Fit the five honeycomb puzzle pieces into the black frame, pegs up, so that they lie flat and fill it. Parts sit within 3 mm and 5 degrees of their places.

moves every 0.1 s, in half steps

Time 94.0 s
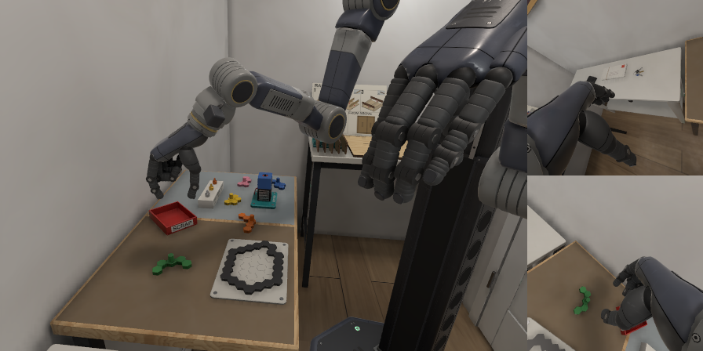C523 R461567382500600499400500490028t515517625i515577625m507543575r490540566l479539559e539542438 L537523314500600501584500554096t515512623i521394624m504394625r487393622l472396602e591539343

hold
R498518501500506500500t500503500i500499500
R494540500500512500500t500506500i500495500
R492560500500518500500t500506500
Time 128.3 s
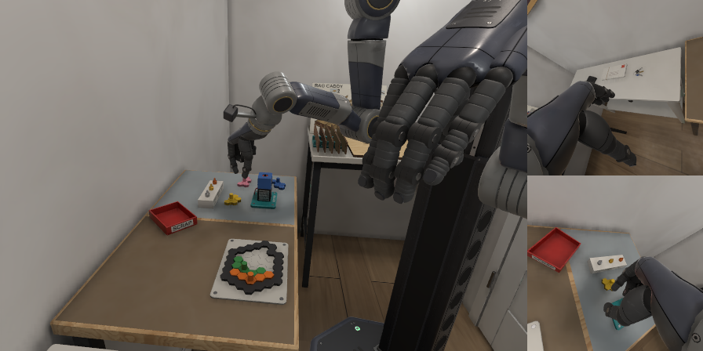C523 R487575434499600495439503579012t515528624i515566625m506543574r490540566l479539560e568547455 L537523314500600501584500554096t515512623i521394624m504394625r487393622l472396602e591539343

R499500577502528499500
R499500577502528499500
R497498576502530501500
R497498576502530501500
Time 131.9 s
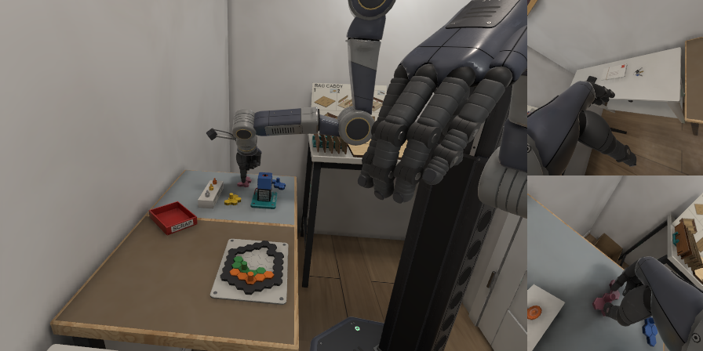C523 R486603488500600499504501600012t515528624i515566625m506543574r490540566l479539560e563547452 L537523314500600500584500554096t515512623i521394624m504394625r487393622l472396602e591539343

Rt500504500
Ri500496500
Rt500503500i501495500
Rt500503500
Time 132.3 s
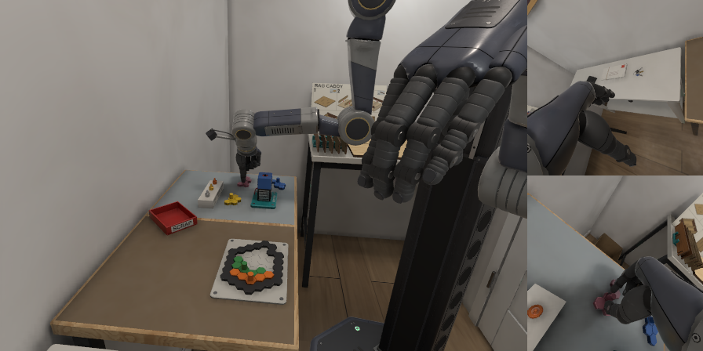C523 R485604488500600499504501600006t515531624i516562625m506543574r490540566l479539560e563547452 L537523314500600500584500554096t515512623i521394624m504394625r487393622l472396602e591539343

Rt500503500i501495500
Rt500503500i500495500
Rt500503500i500495500
Rt500501500i500498499
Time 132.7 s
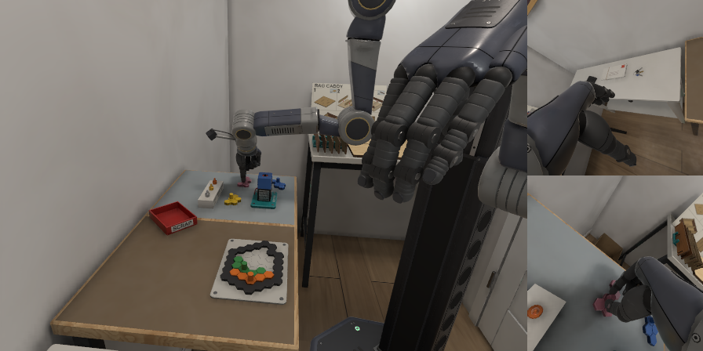C523 R485604488500600499504501600001t515534624i516557626m506543574r490540566l479539560e563547452 L537523314500600500584500554096t515512623i521394624m504394625r487393622l472396602e591539343

Rt500506498i501494497m500500499r500500499l500501498
Rt501511496i502490495m500500497r500500497l501500497
Rt501513496i502489496
R502498501m500500497r500500497l501501497
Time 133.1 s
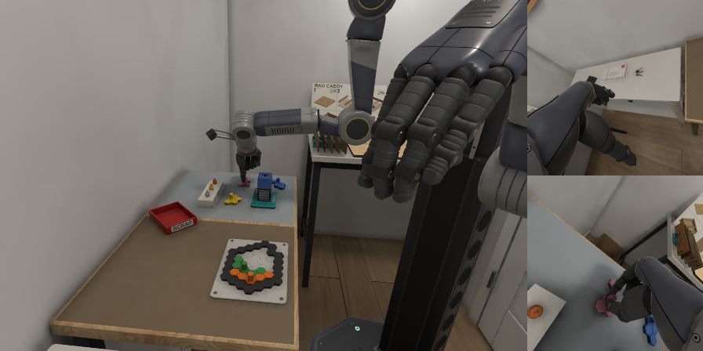C523 R485604488500600499504501600000t515535624i517556625m506543572r490540563l479539557e563547452 L537523314500600500584500554096t515512623i521394624m504394625r487393622l472396602e591539343

R502492501499498502500m500500497r500500497l501501497
R502484501499496502500i501489496m500500497
R502476501500494500500m500500497r500500497l500500498
R502470499500492500500
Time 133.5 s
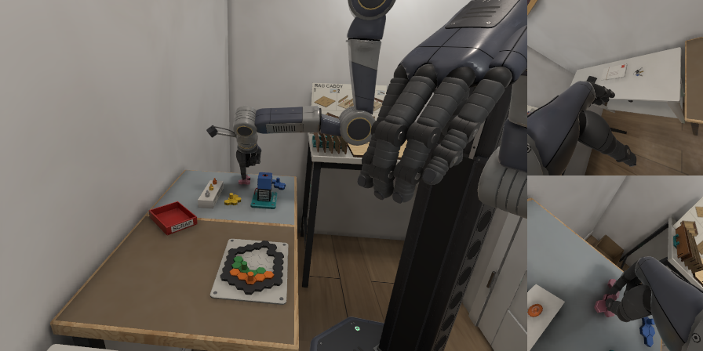C523 R485601488499600499502501600000t515536624i516556625m506544568r490540560l479540555e564547452 L537523314500600500584500554096t515512623i521394624m504394625r487393622l472396602e591539343

R501464496500486500500m500500497r500501497l500500498
R500460492500480500500
R499456487502474501500
R498452485502468501500m500500497r500501498l500501499
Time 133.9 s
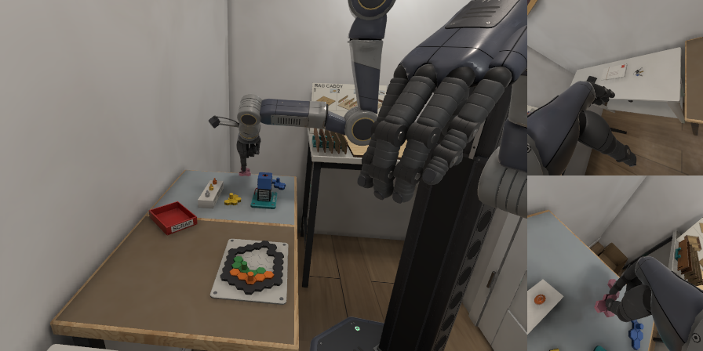C523 R485592486499600500487500599000t515536624i516556625m506544566r490541558l479540553e568547451 L537523314500600500584500554096t515512623i521394624m504394625r487393622l472396602e591539343

R497450482500464500500
R497452481500464500500
R497458481500464500500t502511496m500501499r499501499l500501499
R496464476500464500500
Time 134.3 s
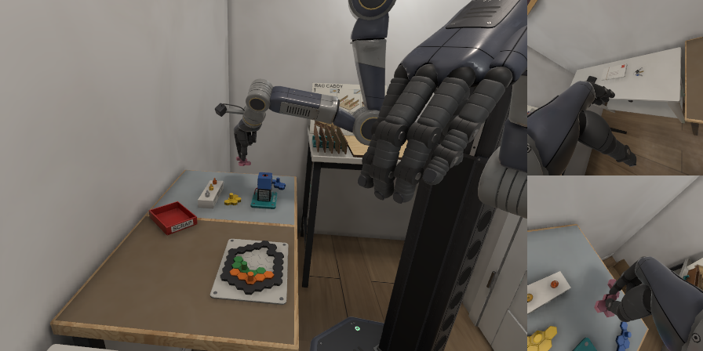C523 R484582482500600500460500592000t515536624i516556625m506544563r490542556l478541552e572546450 L537523314500600500584500554096t515512623i521394624m504394625r487393622l472396602e591539342

R500474471500464500500
R501484467500464500500e522496488
R502490465500464500500
R500492465500466500500
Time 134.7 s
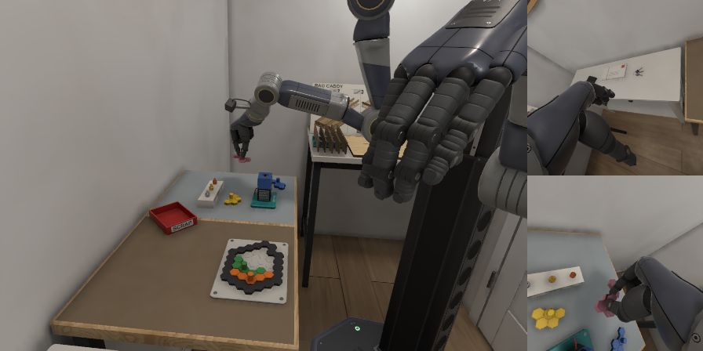C523 R484577475500600500436500577000t515536624i516556625m506545563r490542556l478542551e577545448 L537523314500600500584500554096t515512623i521394624m504394625r487393622l472396602e591539342

R500494463498464499500
R502496463498464501500
R500494465499464502500
R500494465500464500500
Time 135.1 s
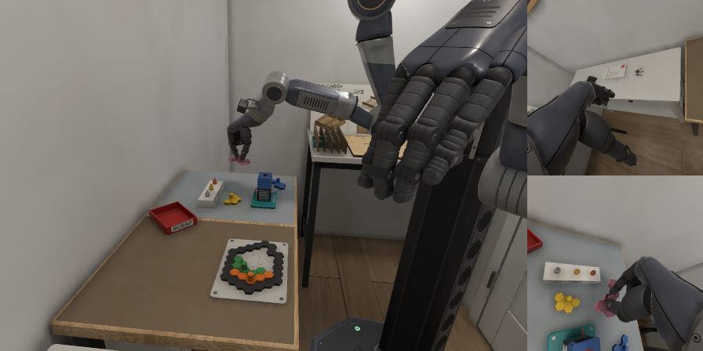C523 R484576466500600500417500556000t515536624i516556625m506545563r490542556l478542551e582544447 L537523314500600500584500554096t515512623i521394624m504394625r487393622l472396602e591539342

R500494463500464500500
R502494463500464500500
R502494465500464500500
R500494465500464500500
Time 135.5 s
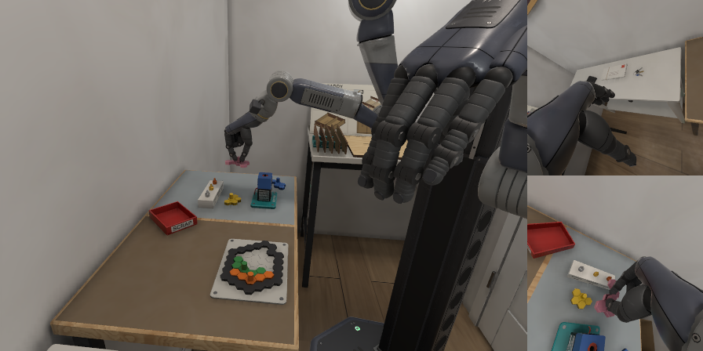C523 R484575458500600501405500531000t515536624i516556625m506545563r490542556l478542551e584544447 L537523314500600500584500554096t515512623i521394624m504394625r487393622l472396602e591539342

R503498461498464499500
R507500460498464499500
R506502462499464502500
R506504462499464502500
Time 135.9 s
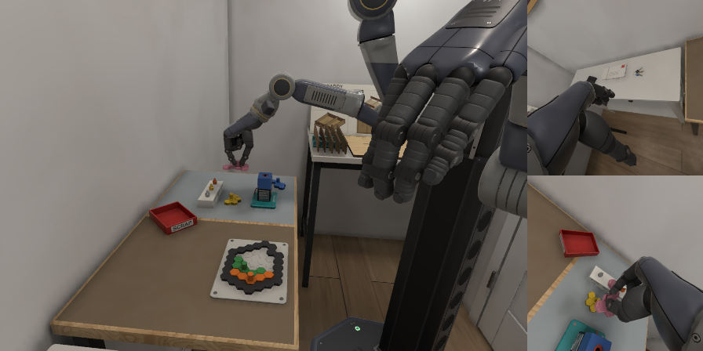C523 R485575449500600500400500504000t515536624i516556625m506545563r490542556l478542551e586543448 L537523314500600500584500554096t515512623i521394624m504394625r487393622l472396602e591539342

R507506460500466500500
R507506460500464500500
R507504460498464499500
R506504462498464499500
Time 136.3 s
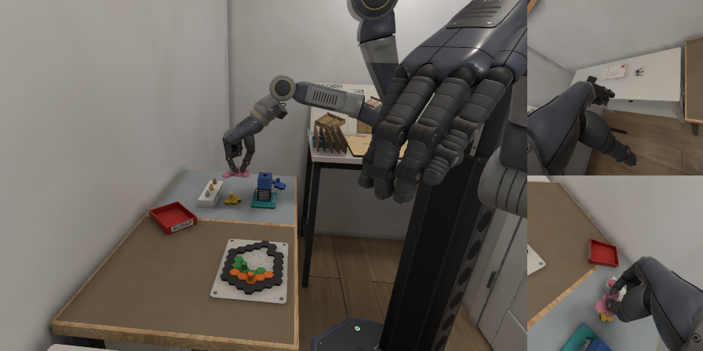C523 R486577440500600500403500476000t515536624i516556625m506545563r490542556l478542551e585543449 L537523314500600500584500554096t515512623i521394624m504394625r487393622l472396602e591539342

R505504462500464500500
R505502460500464500500
R507502460500464500500
R506504462500464500500
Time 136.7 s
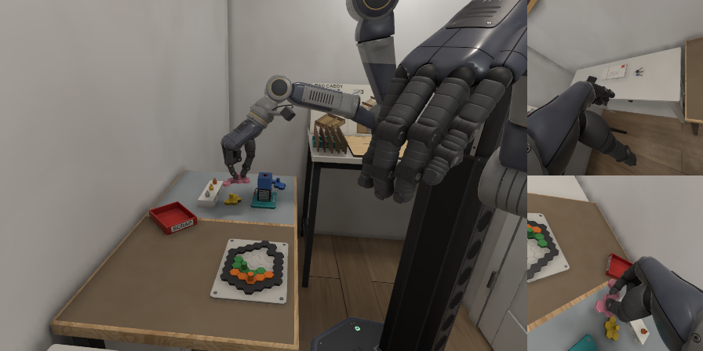C523 R487577433500600501412500453000t515536624i516556625m506545563r490542556l478542551e583544451 L537523314500600500584500554096t515512623i521394624m504394625r487393622l472396602e591539342

R507504460500464500500
R507504460498464499500
R507504460498464499500
R506504462500464500500
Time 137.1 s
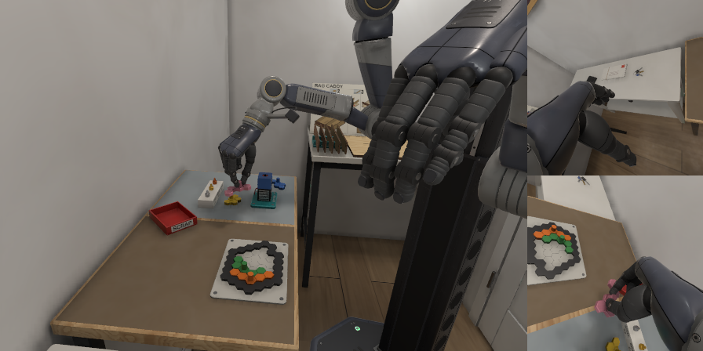C523 R488579423500600501431501428000t515536624i516556625m506545563r490542556l478542551e578545452 L537523314500600500584500554096t515512623i521394624m504394625r487393622l472396602e591539342

R506504462500464500500
R507506460500464500500
R508508463500466500500
R510510463500466500500
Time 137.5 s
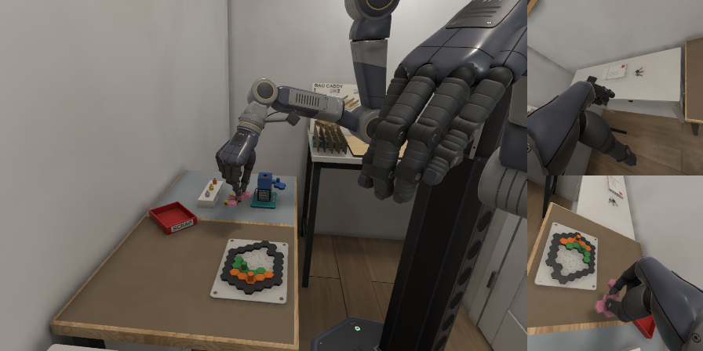C523 R490580414500600501453501412000t515536624i516556625m506545563r490542556l478542551e572546453 L537523314500600500584500554096t515512623i521394624m504394625r487393622l472396602e591539342

R510512465498464499500
R510514465498464499500
R512516466500464500500
R511516468500464500500
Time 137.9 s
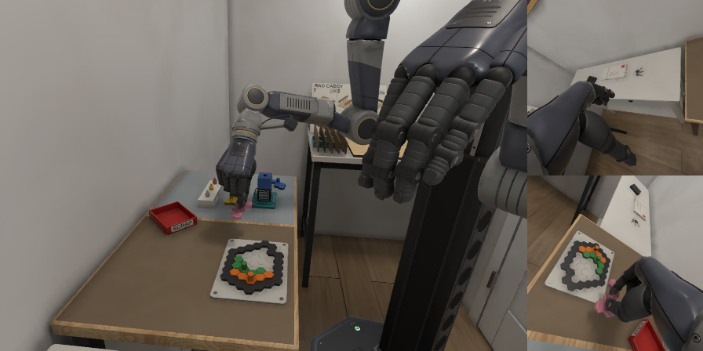C523 R491584406500600501479501402000t515536624i516556625m506545563r490542556l478542551e565547453 L537523314500600500584500554096t515512623i521394624m504394625r487393622l472396602e591539342

R510514465500464500500
R510514465500464500500
R509516467500464500500
R512516466500464500500
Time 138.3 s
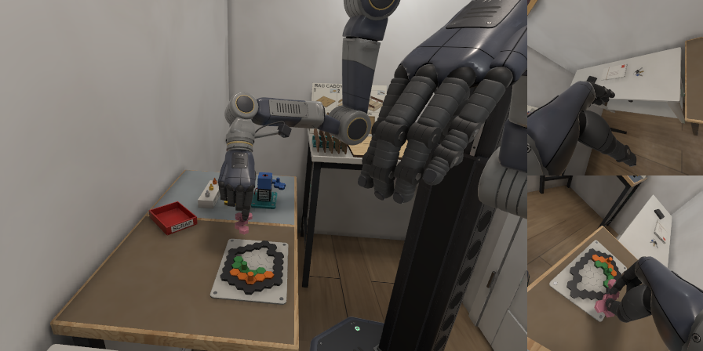C523 R493587400500600501504501400000t515536624i516556625m506545563r490542556l478542551e557547452 L537523314500600500584500554096t515512623i521394624m504394625r487393622l472396602e591539342

R510514465498466499500
R510514465498464499500
R510514465500464500500t503512496r500501500e455492498
R512514466500466500500i502488496
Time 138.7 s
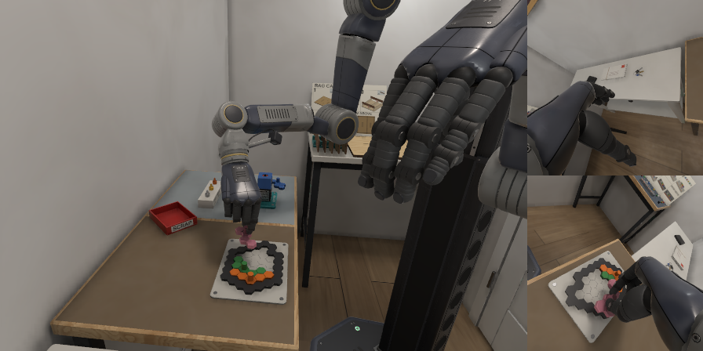C523 R495591391500600501535501406000t515536624i516556625m506545563r490542556l478542551e548546451 L537523314500600500584500554096t515512623i521394624m504394625r487393622l472396602e591539343

R507510475500472500500
R505506481499480502500
R505504491499490502500
R504500499498498499500
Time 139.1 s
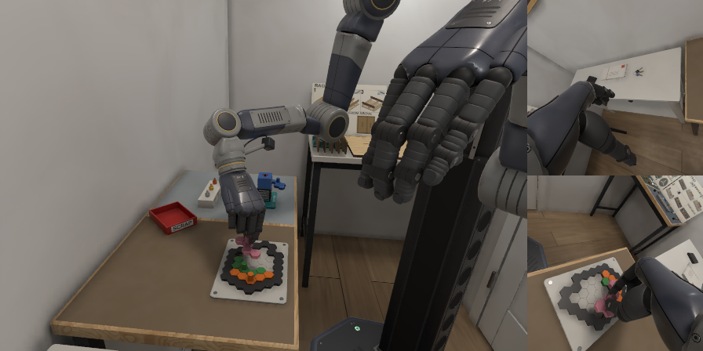C523 R496593386499600501549502413000t516536624i516556625m506545563r490543556l478542551e543544449 L537523314500600500584500554096t515512623i521394624m504394625r487393622l472396602e591539343

R502498501
hold
hold
R499506502498504501500
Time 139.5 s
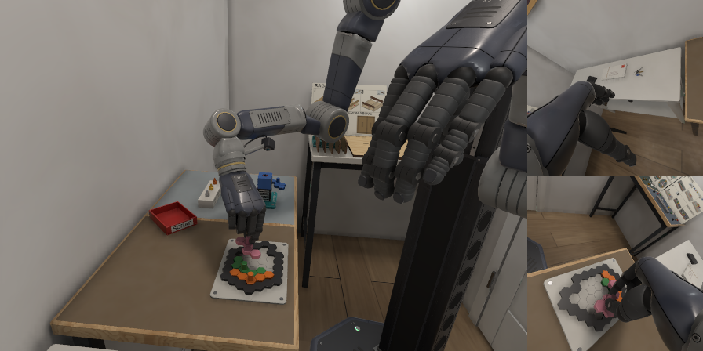C523 R496593386499600500549501413000t516536624i516556625m506545563r490543556l478542551e543544449 L537523314500600500584500554096t515512623i521394624m504394625r487393622l472396602e591539343

R499512504494506500500
R499518504494508500500
R497520503494508500500
R499520504496504501500
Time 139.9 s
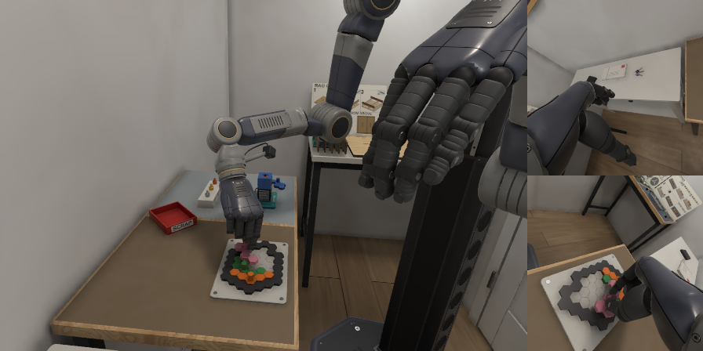C523 R495597386499600496544496410000t516536624i516556625m506545563r490543556l478542551e545545450 L537523314500600500584500554096t515512623i521394624m504394625r487393622l472396602e591539343

R501516502498502501500
R502512501
R502508501
hold
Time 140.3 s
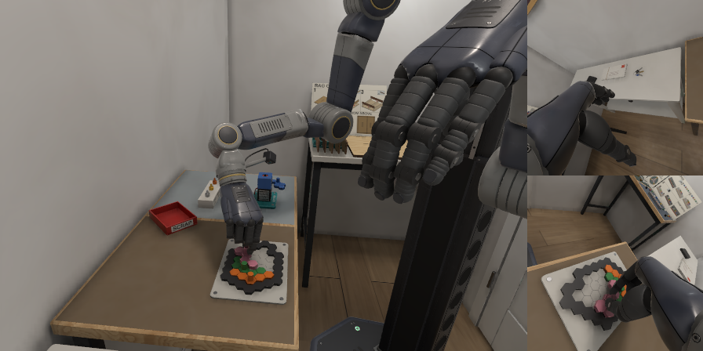C523 R495600386499600495543496410000t516536624i516556625m506545563r490543556l478542551e546545450 L537523314500600500584500554096t515512623i521394624m504394625r487393622l472396602e591539343

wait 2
R502500501
R504500501
R503502503
R501502502
R500502500t501512496
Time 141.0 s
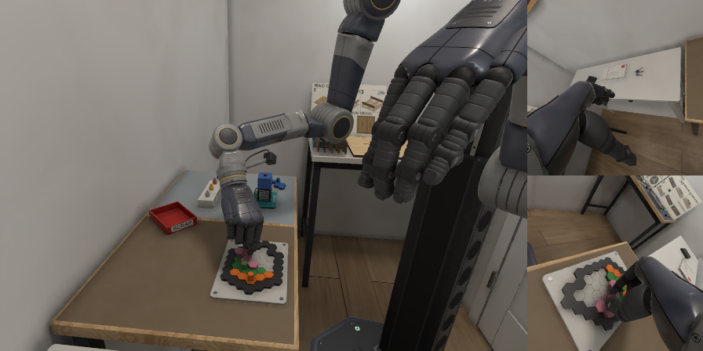C523 R495601387499600495543496410000t516536624i516556625m506545563r490543556l478542551e546545450 L537523314500600500584500554096t515512623i521394624m504394625r487393622l472396602e591539343

R501500498
R502500499
R502502501499500498500
hold
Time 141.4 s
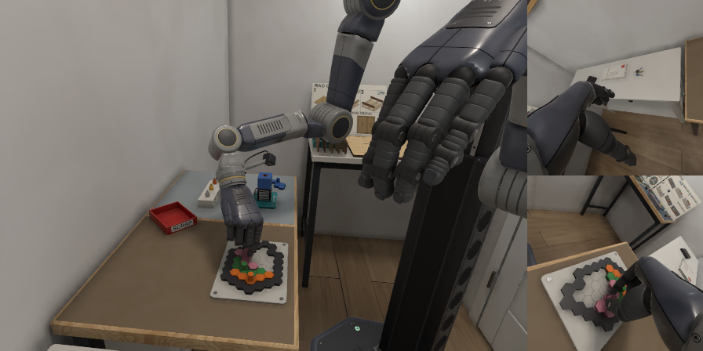C523 R495601386500600495543495410000t515536624i516556625m506545563r490543556l478542551e546545450 L537523314500600500584500554096t515512623i521394624m504394625r487393622l472396602e591539343

R501502502
hold
hold
R502500501
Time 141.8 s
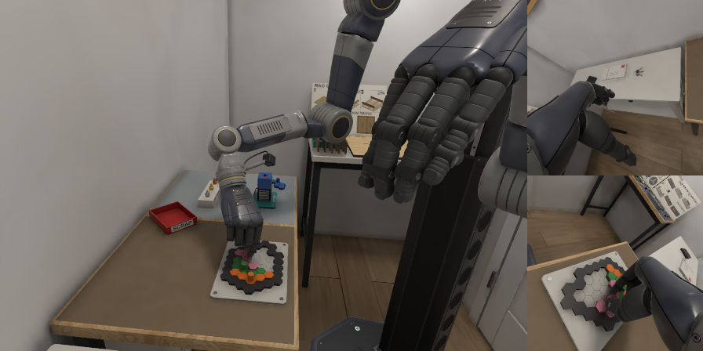C523 R495602386500600494543495410000t515536624i516556625m506545563r490543556l478542551e546545450 L537523314500600500584500554096t515512623i521394624m504394625r487393622l472396602e591539343

hold
hold
hold
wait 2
R502500501498502499500
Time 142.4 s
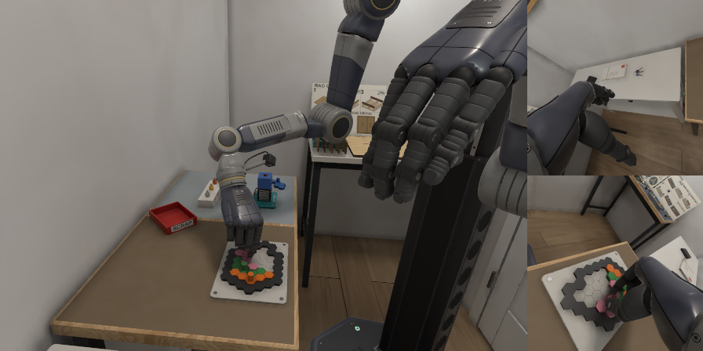C523 R496602386500600495543495410000t515536624i516556625m506545563r490543556l478542551e546545450 L537523314500600500584500554096t515512623i521394624m504394625r487393622l472396602e591539343

R501500502499502498500
R501500502
R500500500501500498500
R502502501
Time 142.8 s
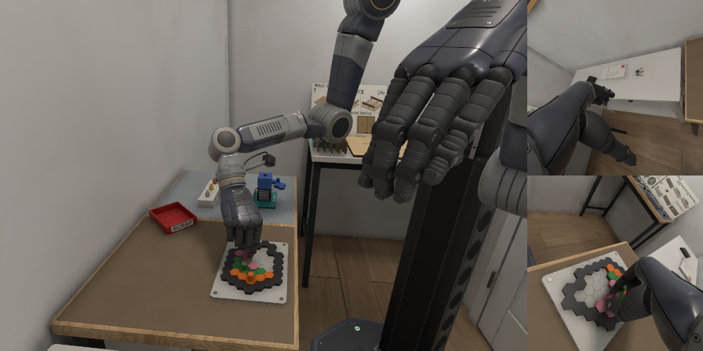C523 R495602386501600494542494410000t515536624i516556625m506545563r490543556l478542551e545545450 L537523314500600500584500554096t515512623i521394624m504394625r487393622l472396602e591539343

R502502501499500498500
R502502501
R499500502
hold
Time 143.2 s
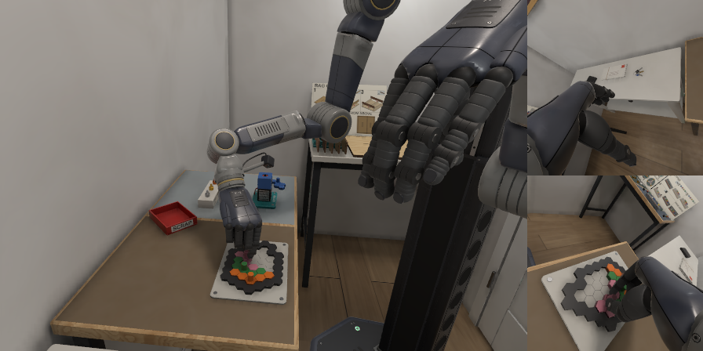C523 R495603386503600494542493410000t515536624i516556625m506545563r490543556l478542551e545545450 L537523314500600500584500554096t515512623i521394624m504394625r487393622l472396602e591539343

hold
R502500501
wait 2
Rt500506498i501494498
Rt501500500i500499500
Rt500498500i500502500
Rt500497500i500503500
Rt500497500i500504500
Rt500494500i499507500m500500502r500499502l500499501
Rt500496500m500500504r500500504l500500503
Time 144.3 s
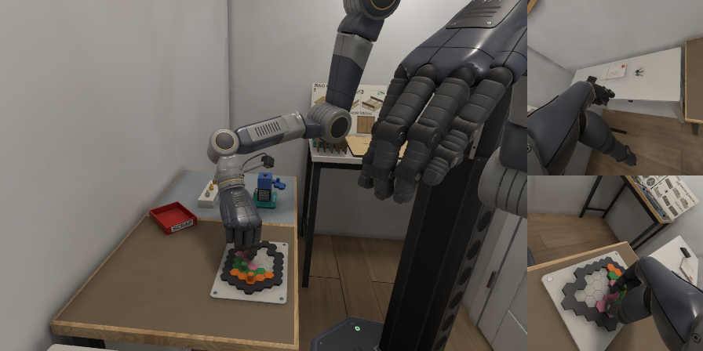C523 R495603386503600494542493410007t515531624i516561625m506545563r490543556l478542551e545545450 L537523314500600501584500554096t515512623i521394624m504394625r487393622l472396602e591539343

Ri499505500m500499504r500499504l500499503
Rm500499507r500498506l501498506
Rt500499501m500500504r500498505
Rm500501504r500499504l500500503
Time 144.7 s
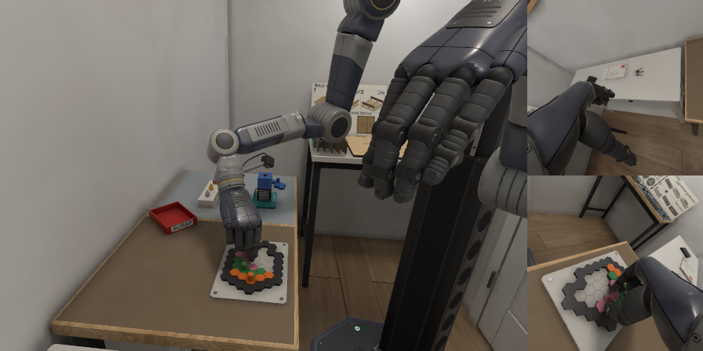C523 R495603386503600494542493410011t515528624i515566625m506544570r490541563l478539557e545545450 L537523314500600500584500554096t515512623i521394624m504394625r487393622l472396602e591539343

Rm500500502r500500502l500500502
Rm500500502r500500502
Rm500500502
Rm500500502l501500501
R502496501
R502490501
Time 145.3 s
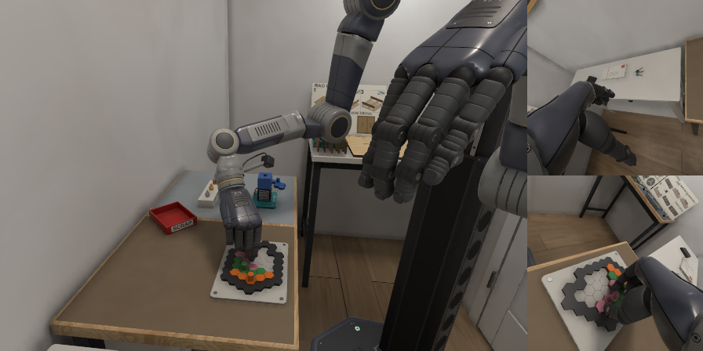C523 R495602386502600494542493410012t515528625i515566625m507544573r490540566l479539559e545545450 L537523314500600500584500554096t515512623i521394624m504394625r487393622l472396602e591539343

R502480501
R501472502
R502468507502502501500
R504466514502508501500
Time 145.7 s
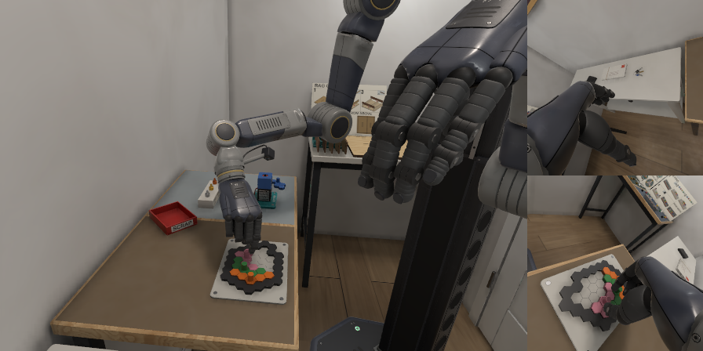C523 R495597387502600494542494409012t515528625i515566625m507544574r490541566l479539560e546545450 L537523314500600501584500554096t515512623i521394624m504394625r487393622l472396602e591539343

R509466527502516501500
R512466545500524500500
R513468556500528500500
R514468560502532501500
